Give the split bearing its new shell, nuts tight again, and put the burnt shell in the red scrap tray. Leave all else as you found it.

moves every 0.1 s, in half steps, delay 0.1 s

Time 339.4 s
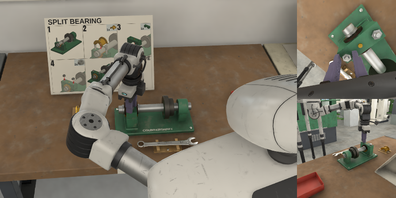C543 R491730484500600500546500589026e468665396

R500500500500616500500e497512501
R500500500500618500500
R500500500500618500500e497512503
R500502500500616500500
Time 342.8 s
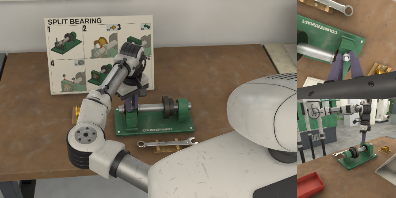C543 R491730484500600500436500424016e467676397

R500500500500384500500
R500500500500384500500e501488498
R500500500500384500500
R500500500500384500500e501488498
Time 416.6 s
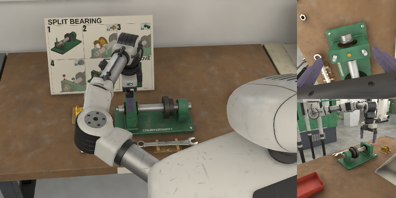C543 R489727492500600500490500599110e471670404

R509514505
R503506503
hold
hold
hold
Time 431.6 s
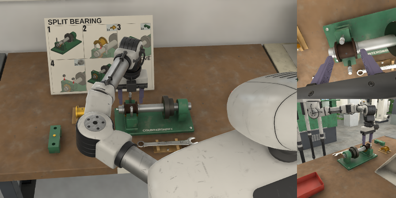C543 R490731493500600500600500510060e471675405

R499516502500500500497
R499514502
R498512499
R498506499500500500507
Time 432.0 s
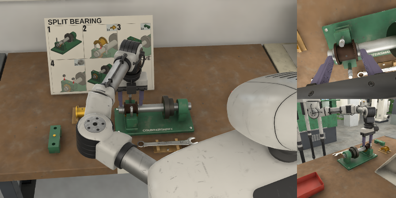C543 R490734493500600500600500510060e471677405

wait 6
R500500500500500500460
R500500500500500500460
R500500500500500500460
hold
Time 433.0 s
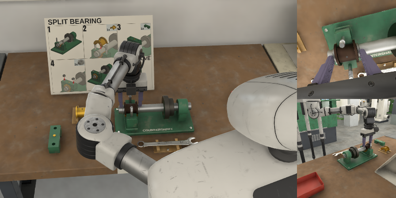C543 R490735493500600500600500510057e471677405

hold
R500502500500500500490
R500502500500500500490
R500502500500500500490
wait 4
R500498500
R500496500
R501492498
R501490498
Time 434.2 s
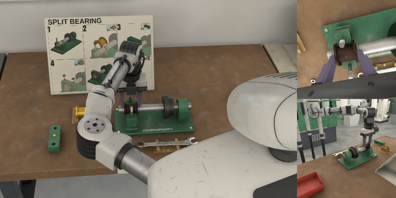C543 R490734493500600500600500510047e471677405

R500490500
R500492500
hold
R500496500
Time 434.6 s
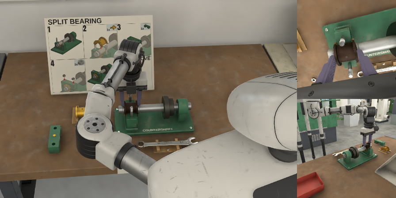C543 R490733493500600500600500510047e471676405

hold
hold
hold
R500488500
R500478500
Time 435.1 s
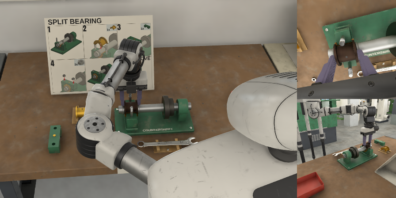C543 R490733493500600500600500510047e471676405

R500470500
R502470501
R508468502e505478504
R514468502
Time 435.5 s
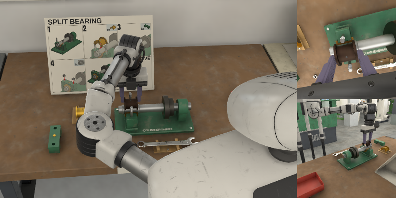C543 R490728493500600500600500510047e471674405

R520468502
R525470502
R530474504
R532478504
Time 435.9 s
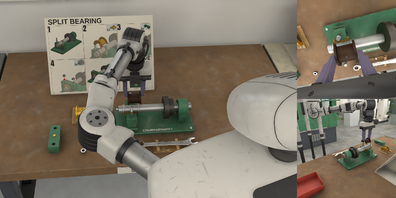C543 R494722494500600500600500510047e472670406

R537486503
R541492503
R548498501e513492513
R554498501
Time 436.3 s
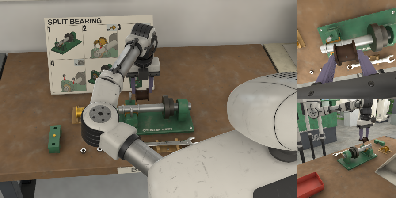C543 R501719494500600500600500510047e474669408

R560498503
R568496505500502500500
R575500503e521494526
R584502502500502500500
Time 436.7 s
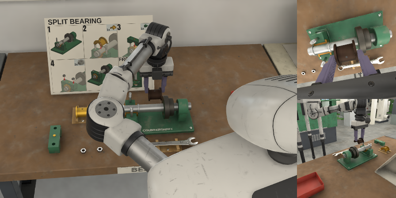C543 R515718495500600500600500509047e479668413

R587500505
R590500508500502500500e535496536
R589498510
R589500512500502500500
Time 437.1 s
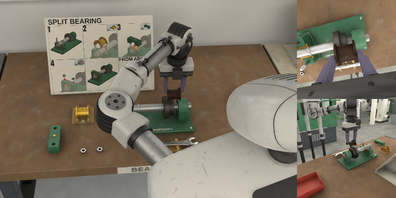C543 R532719496500600500600500508047e485667421

R586500513501502498500e548500541
R585500517501502498500
R584500519500502500500
R584502519500502500500e558498542
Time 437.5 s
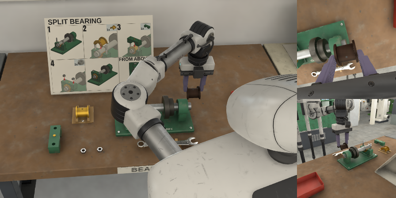C543 R550719499500600500600500507047e496668429

R586508521
R584510525502502501500
R587512530
R588514533500502500500e580508538
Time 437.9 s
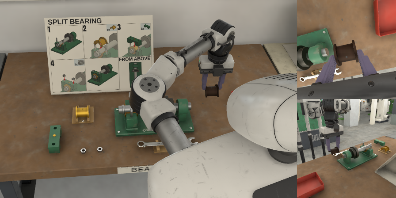C543 R565720503500600500600500506047e505668435

R592516534501502498500
R590518533
R587522530502502501500e588514526
R581524528
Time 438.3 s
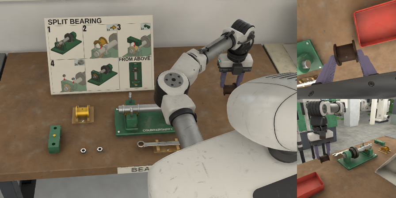C543 R583723509500600500600500505047e522671443

R576524526500502500500
R570524525
R560524522
R551526517
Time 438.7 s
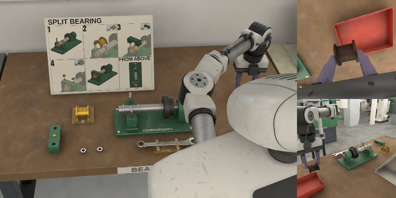C543 R598729515500600499600500503047e540674446

R542528512
R537530508e542512499
R532536506
R528542503
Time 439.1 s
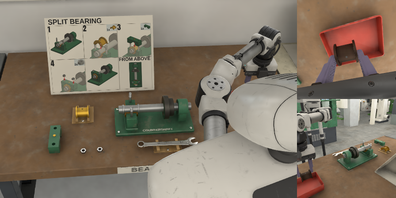C543 R608735518500600499600500503047e553679447

R523544501
R515540500
R508530501
R502526501
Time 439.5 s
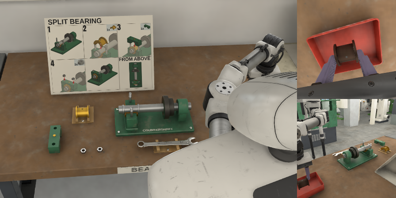C543 R613744518500600499600500503047e557683447

R499520502
R497518501
R500516500
R500514500
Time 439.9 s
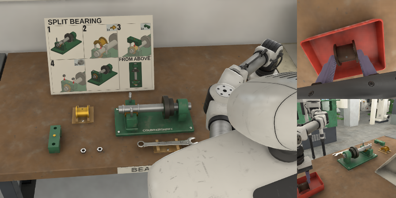C543 R613748518500600500600500503047e558685447

R500512500
R500508500
hold
hold
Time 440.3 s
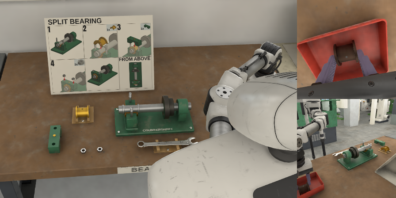C543 R613751518500600499600500503047e558687447

hold
R498500499
R498502499
R498504499
hold
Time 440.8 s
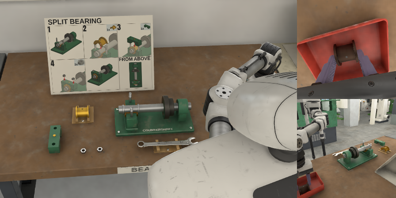C543 R612751518500600500600500503047e557687447

R500502500
hold
hold
R500504500500502500515
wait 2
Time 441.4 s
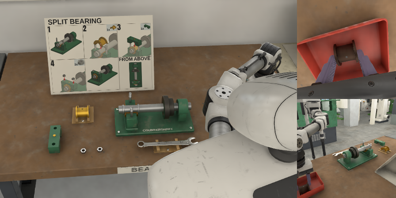C543 R612751518500600500600500503047e557687447

hold
hold
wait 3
R500478500
R496456499e491470501
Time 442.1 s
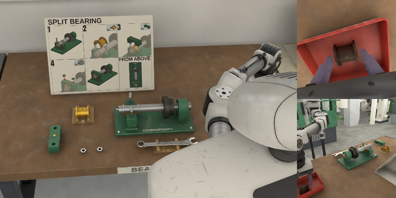C543 R612751518500600500600500503062e557687447

R480444498
R461448496500498500500
R447448495
R441446496
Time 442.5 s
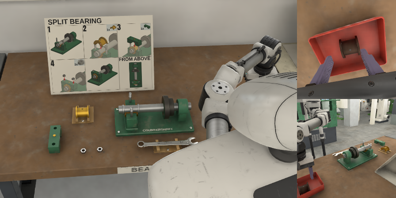C543 R607741518500600500600500503062e549680447

R439446495
R437450494e441468494
R433460493
R427470491499498502500
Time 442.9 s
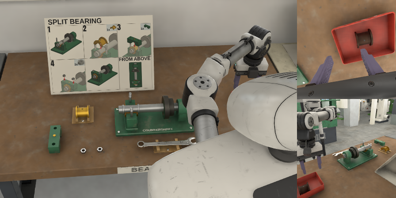C543 R595731517500600500600500503062e536674446

R421478489
R417482490e428486483
R411486488
R408486487498498499500
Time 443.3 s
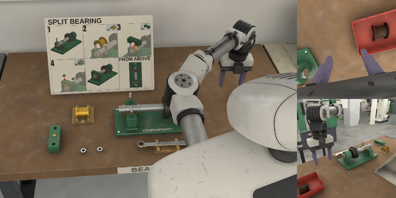C543 R579726515500600500600500504062e521672443

R402488485e424490469
R397488481500498500500
R391488480
R388490481e425494459
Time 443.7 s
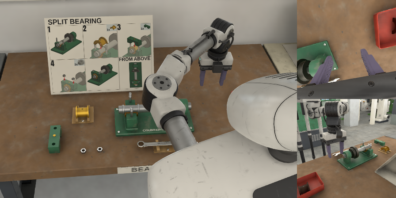C543 R559724511500600500600500505062e505670436

R388494481498498499500
R389494479
R385494478e436496452
R383496477
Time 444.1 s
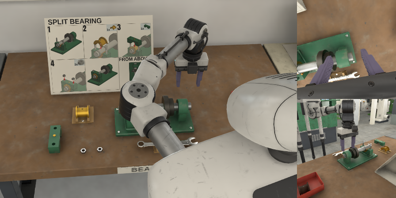C543 R539722508500600500600500506062e495670429

R383496479500498500500
R385498480e452498453
R387496485
R389496487
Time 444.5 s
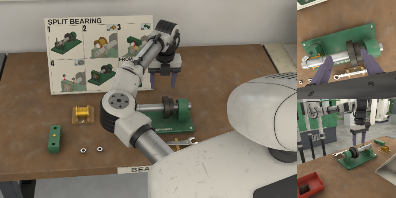C543 R513722503501600500600499507062e481669417

R392498490499498502500e474502471
R393502493
R392502495
R391506494e487504483
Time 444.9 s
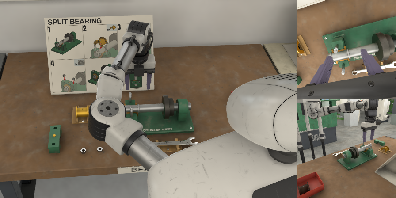C543 R494721501500600500600500508062e478670413

R390508496
R392508497
R399510501
R408514504e508508513
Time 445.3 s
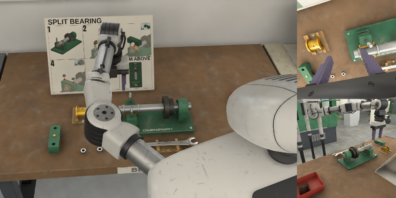C543 R472722500500600500600500508062e476672411

R421514504
R432514501
R443522501
R449528500500498500503
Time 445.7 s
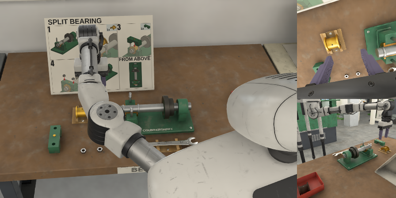C543 R455725501500600500600500508062e477674414

R457536503
R463540503
R474542502
R483538501501500503495
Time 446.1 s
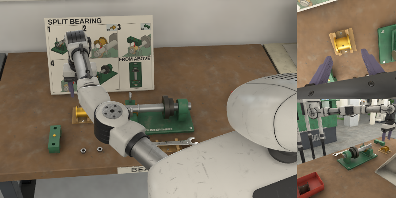C543 R446733501501600500600499508065e481679419

R493534502
R497530501
R500528500500500500505
R498528499
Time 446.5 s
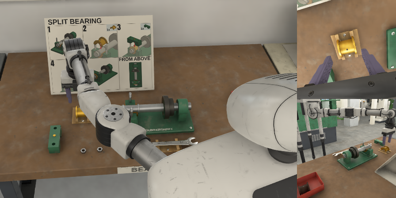C543 R444739501500600500600500509065e481682419

R500526500
R502522501
hold
hold
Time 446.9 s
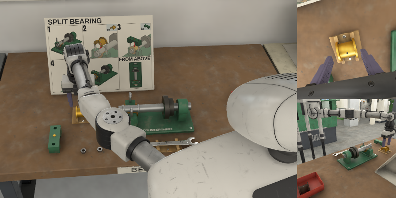C543 R444744501500600500600500509060e481685419

R500500500
hold
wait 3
R500506500500500500503
R500510500
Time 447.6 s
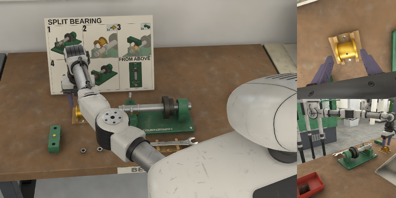C543 R444745501500600500600500509060e481685419

R503516499
R503516499500498500497
R503516499e497500497
R501512498
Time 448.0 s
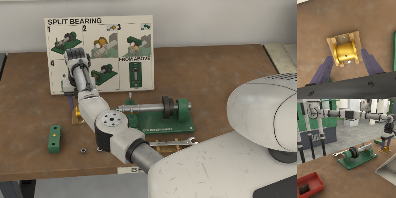C543 R445748501500600500600500509063e480686418

hold
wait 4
R500500500500500500460
R500500500500500500460
R500500500500500500460
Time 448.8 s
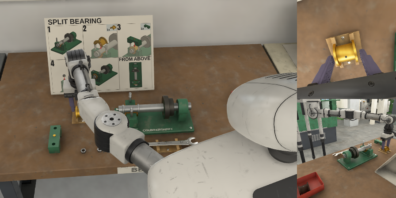C543 R445749501500600500600500509057e480686418

R500500500500500500460
R500500500500500500490
R500500500500500500490
R500500500500500500490
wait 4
R500498500
R500496500
R500490500
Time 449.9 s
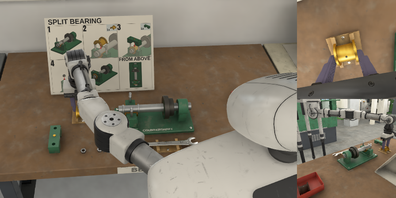C543 R445749501500600500600500509047e480686418

R500488500
R500488500
R500492500
R499494502
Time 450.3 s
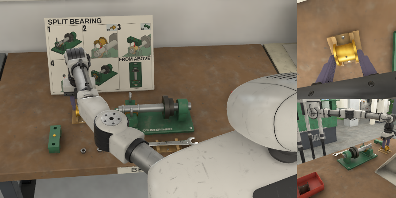C543 R445747501500600500600500509047e480685417

hold
R500498500
hold
hold
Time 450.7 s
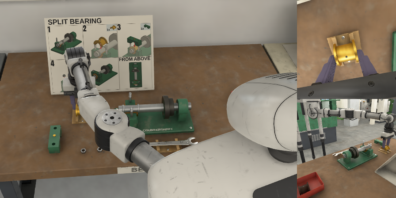C543 R444747501500600500600500509047e480685418

R503478499
R505460497
R509444499
R511444497
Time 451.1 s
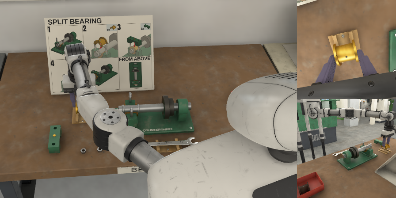C543 R445742501500600500600500509047e479683417

R518448497
R520454496
R529460495
R535466495e489474482
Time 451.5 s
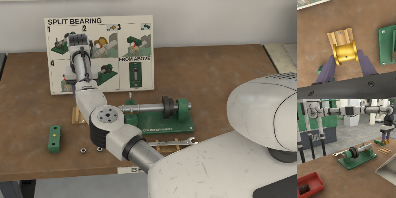C543 R449731500500600500600500510047e477678414

R547468492
R556468489
R568470486
R574476484
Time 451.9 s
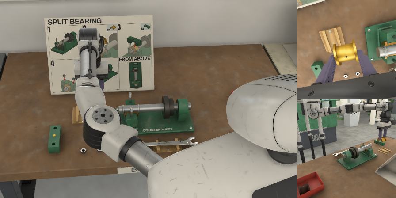C543 R459725498500600500600500510047e475674410

R576480485
R576484487e492484485
R571490487
R569496489
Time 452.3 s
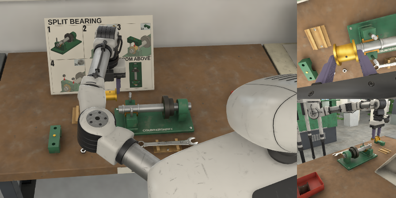C543 R475722495500600500600500510047e472670405

R564502489
R561504488
R547506490
R533506494e500496500
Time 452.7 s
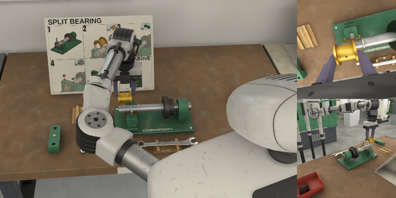C543 R487722493500600500600500509047e471671404

R520510498
R511514499
R504518499
R502520501
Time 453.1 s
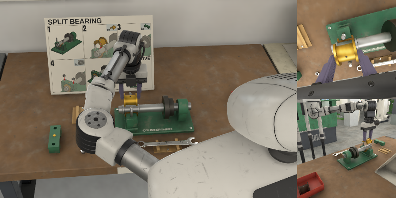C543 R490725493500600500600500509047e471671404

R502522501
R501522503
R499514502
R500504500
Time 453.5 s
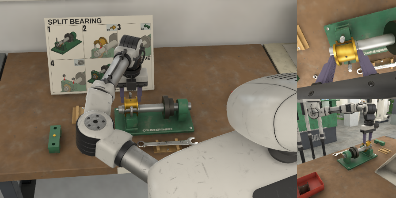C543 R490730493500600500600500509047e471674405

hold
hold
hold
R500502500
R500506500500498500500
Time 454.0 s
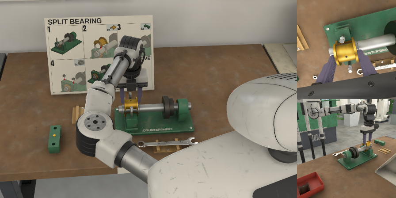C543 R490729493500600500600500509047e471674404

R500508500
R500508500
R500508500
R501508498
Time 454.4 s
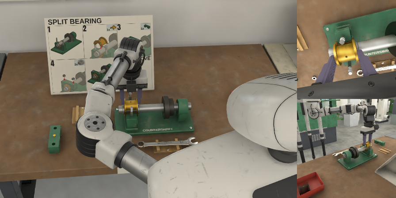C543 R490731493500600500599500510047e471675404

R500508500
R498508499
R500510500
R501510498
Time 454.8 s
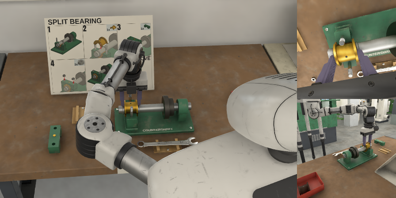C543 R490733493500600500599500510047e471676404

R500508500
R500506500
hold
hold
